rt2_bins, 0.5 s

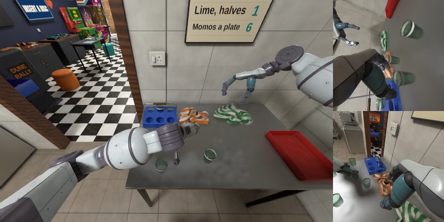R 681 -376 1139, -26 25 -93, 70 72 0, 79, tips 21 8 154, 30 108 155, 6 108 155. L 546 -76 985, 57 23 -79, -39 92 -1, 84, tips 21 -6 153, 30 -110 155, 6 -110 154. Base. Head 0 43. Camera 168 0 1500, 73 0 -68, 0 -100 0

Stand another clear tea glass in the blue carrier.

0 58 83 112 119 120 127 84 128 128 128 128 128 128 128 128 128 128 128 128 128 128 128 74 128 128 128 128 128 128 128 128 128 128 128 128 128 128
